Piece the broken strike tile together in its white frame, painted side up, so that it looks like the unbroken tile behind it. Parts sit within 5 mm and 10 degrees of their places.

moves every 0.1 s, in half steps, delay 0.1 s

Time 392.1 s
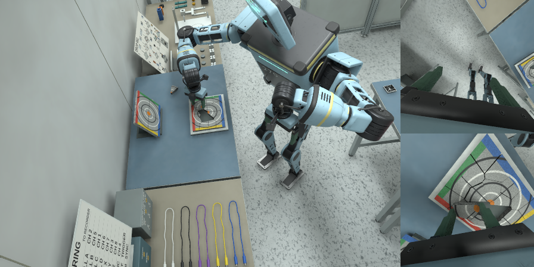C554 R452814521500600499586500450054e444760598 L540749420499600501435499576110e611721403

R506500494
R506500494500502500500
R506500494
R506500494
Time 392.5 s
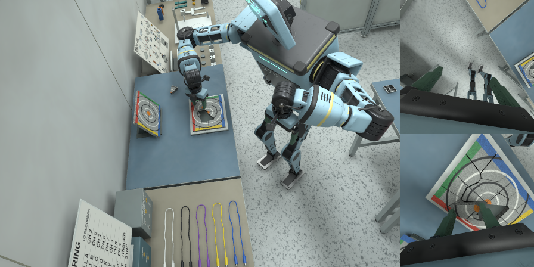C554 R453814520500600499586500449054e444761596 L540749420499600501435499576110e611721403

R506498494
R506498494500502500500
R506500494
R506500494
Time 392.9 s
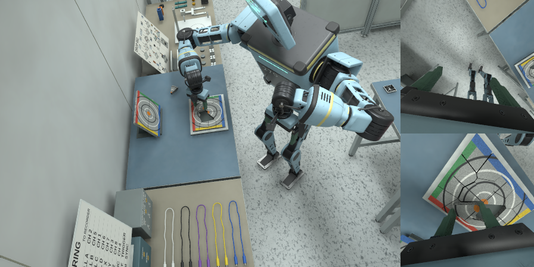C554 R454814519500600499586500448054e444761595 L540749420499600501435499576110e611721403

R506500494
R506500494500502500500
R506500494
R506502494
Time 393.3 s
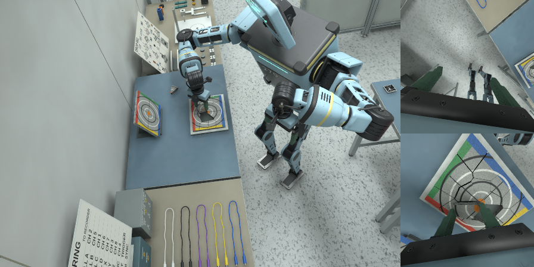C554 R456814517500600499585500448054e443762593 L540749420499600501435499576110e611721403

R504506493
R503508497
R501508498
R500508500
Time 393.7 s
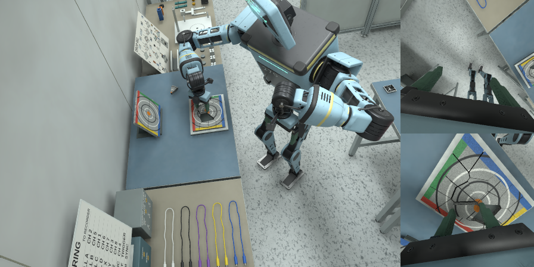C554 R457815516500600499585500447054e443763592 L540749420499600501435499576110e611721403

R500506500
R500506500
R500508500
R500510500
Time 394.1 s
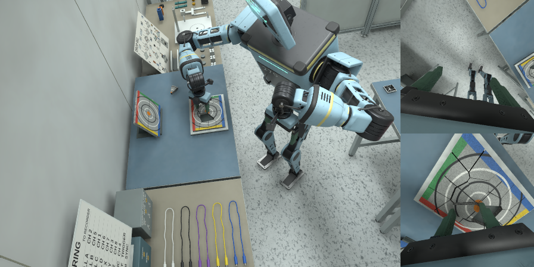C554 R457817516500600499585500447054e444763592 L540749420499600501435499576110e611721403

R500510500
R500508500
hold
R502500501
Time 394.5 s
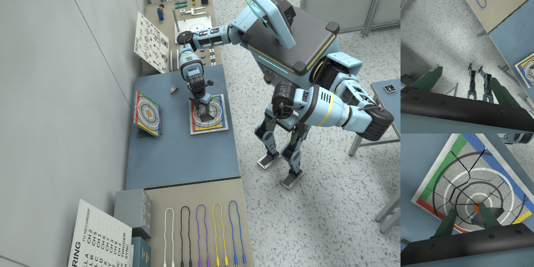C554 R457819516500600499585500447054e444764592 L540749420499600501435499576110e611721403

Re498492499
hold
hold
R500500500500500500512
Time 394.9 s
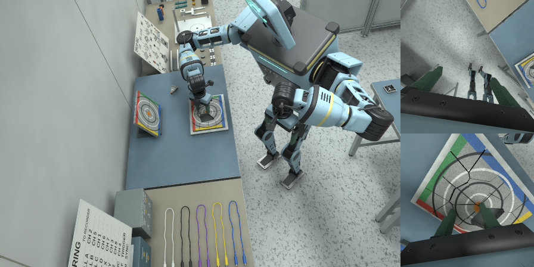C554 R457819516500600499585500447054e443763592 L540749420499600501435499576110e611722403

hold
hold
hold
hold
R500488500500498500500
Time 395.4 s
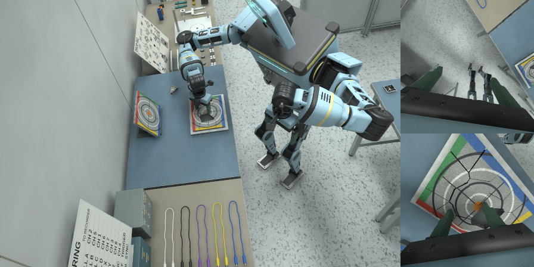C554 R457819516500600499585500447066e443763592 L540749420499600501435499576110e611722403

R501472498500496500500
R506454495500486500500
R516442488500472500500
R543450469500452500500
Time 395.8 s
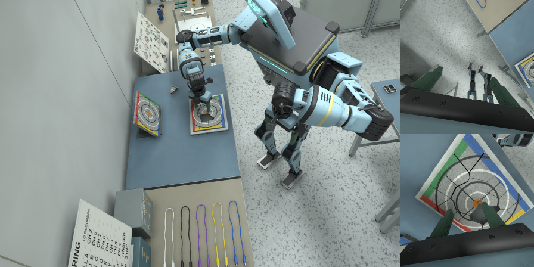C554 R458811515500600499589500454066e443760590 L540749420499600501435499576110e611722403

R572468451502436499500
R577488446502440501500
R567502453500452500500
R550508467500468500500
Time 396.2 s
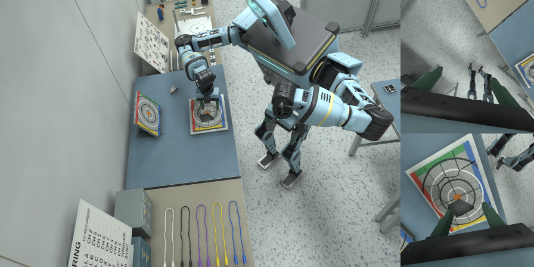C554 R472806505499600500600501496066e442760574 L540749420499600501435499576110e611722403

R534508477500482500500e503500463
R519506487499492498500
hold
R500502500500500500500
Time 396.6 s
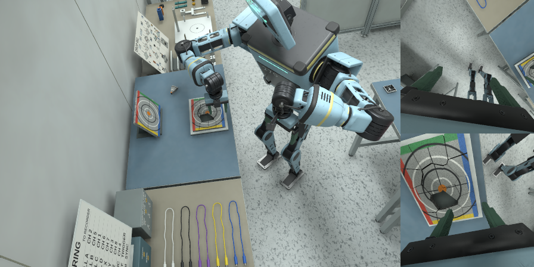C554 R478807501500600500600500508066e442760568 L540749420499600501435499576110e611721403

hold
hold
R498502499508506500500
R497506497516514501500
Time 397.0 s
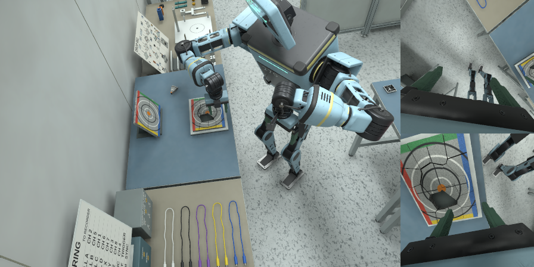C554 R478807501500600502600500507066e443760567 L540749420499600501435499576110e611721403

R499510496530526499500e507490450
R499514498540536498500e509468436
R499512498539534497500e509460444
R501508498528524496500e510478461
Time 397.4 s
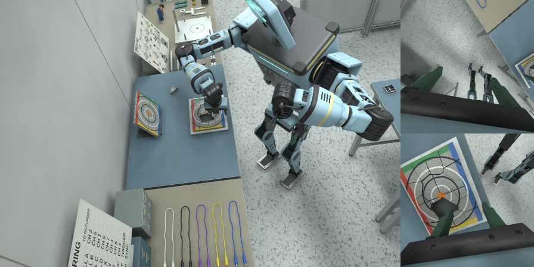C554 R478810500505596527599500484066e444755555 L540749420499600501435499576110e611722403

R500504500515514498500e506496481
hold
R500502500500500500500
hold
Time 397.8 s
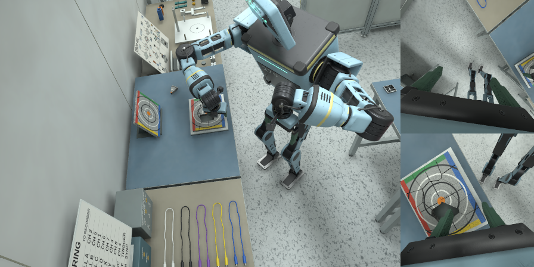C554 R478811500508594533597500478066e445754553 L540749420499600501435499576110e611722403

hold
R500504500
R499508502
R499512502
R500512500
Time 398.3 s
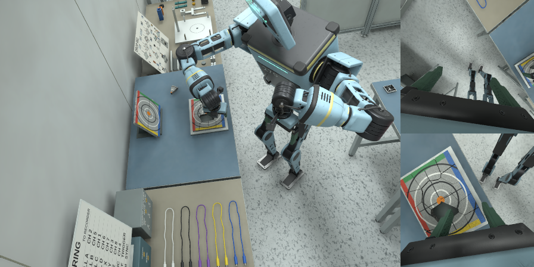C554 R478811500508594533597500478066e445755553 L540749420499600501435499576110e611722403

R500512500
R500512500
R500512500
R500510500
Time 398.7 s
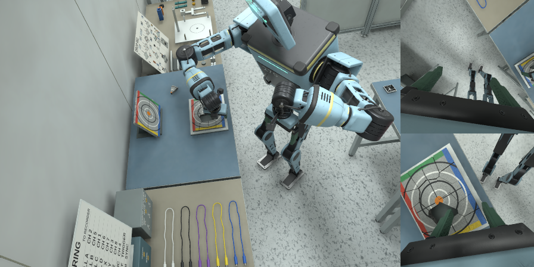C554 R478814500508594533598500478066e445757553 L540749420499600501435499576110e611722403

R501510498
R501512498
R500512500
R500510500
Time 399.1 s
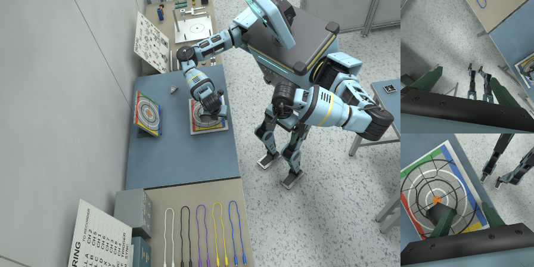C554 R478817500508594533598500478066e446758553 L540749420499600501435499576110e611722403

R500510500
R500512500
R500510500
hold
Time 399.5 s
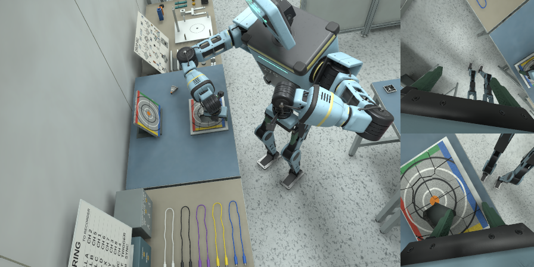C554 R478819500508594533597500478066e446759553 L540749420499600501435499576110e611722403

hold
hold
R500500500500500500460
R500500500500500500460
R500500500500500500460
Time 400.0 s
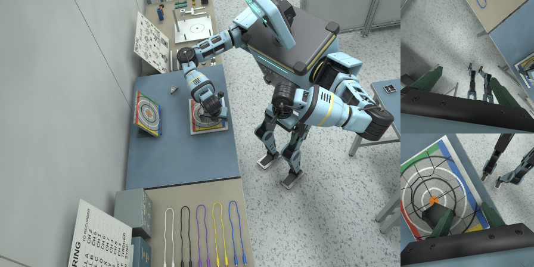C554 R478819500507594534597500478058e446759553 L540749420499600501435499576110e611721403

R501502498498498499460
R501500498498498499490
R501500498500500500490
R501494498500500500490
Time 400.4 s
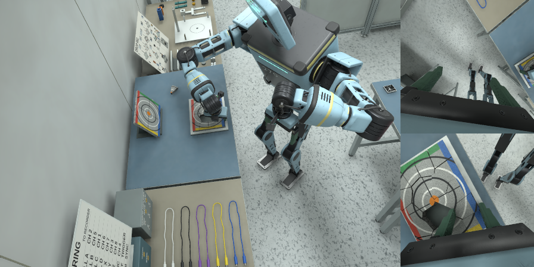C554 R478819500507594533598500478054e446759553 L540749420499600501435499576110e611722403

R501482498
R504468507
R509460524500498500500e493476517
R521464546501492498500e489476530
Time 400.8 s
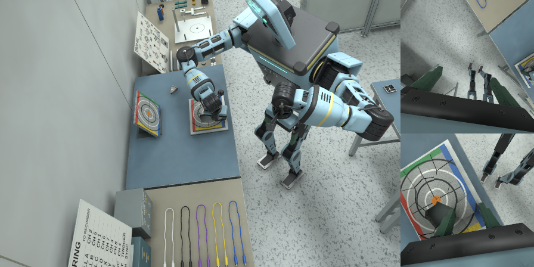C554 R479815501507594533598500479054e445756554 L540749420499600501435499576110e611721403

R533478569501486498500
R541492584500482500500
R544500589500480500500
R542506582502482499500
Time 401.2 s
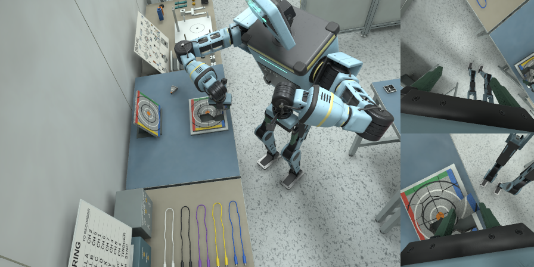C554 R486810517503594533599500490054e442755564 L540749420499600501435499576110e611722403

R533510569502486499500
R524510551502492501500e497502522
R518510537500496500500
R512508522
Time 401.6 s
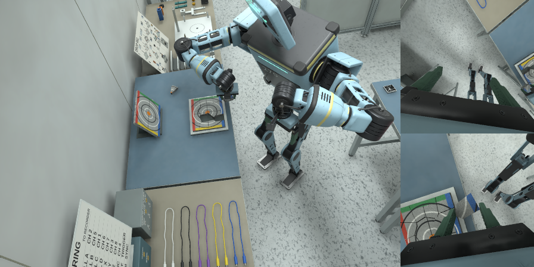C554 R493812531500594534600500499054e442756570 L540749420499600501435499576110e611721403

R506504508501498498500
hold
hold
hold
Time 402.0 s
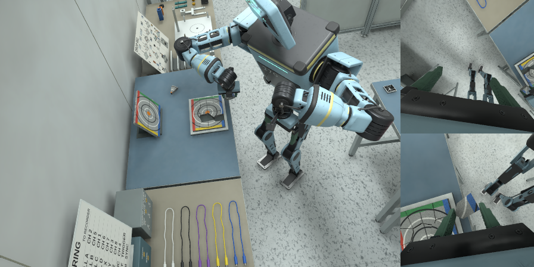C554 R494813533501594534600499500054e442757570 L540749420499600501435499576110e611721403

R500486500
R499474498
R490476478
R483486453e502472467
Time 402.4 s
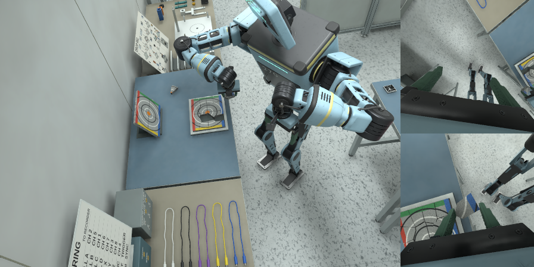C554 R494810532501594534600499500054e442755569 L540749420499600501435499576110e611721403

R474496427e505466449
R467502410499500502500e510480440
R464512405e515500438
R465524408e516510440
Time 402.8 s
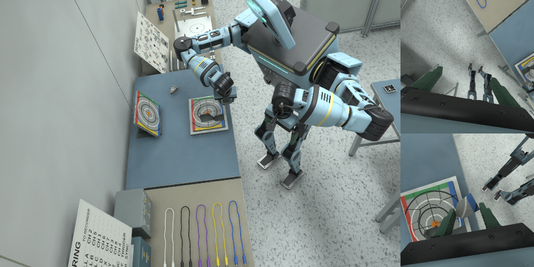C554 R488809515500594534600500500054e444751557 L540749420499600501435499576110e611722403

R471532424
R478536443
R485532460
R491524476
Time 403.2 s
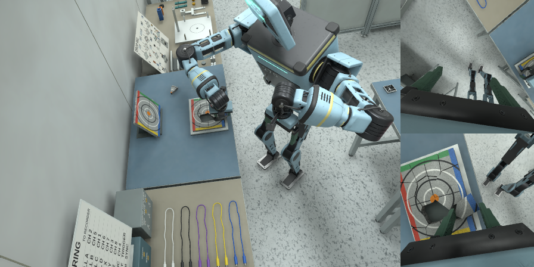C554 R482816500500594534600500500055e447754548 L540749420499600501435499576110e611722403

R495524488
R495522494
R497520497
hold
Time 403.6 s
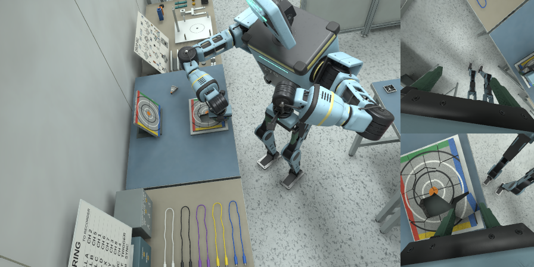C554 R481816498500594535600500500054e447754547 L540749420499600501435499576110e611722403

hold
R497524497
R497528497
R497532497
R499502498500500500500 L497502497
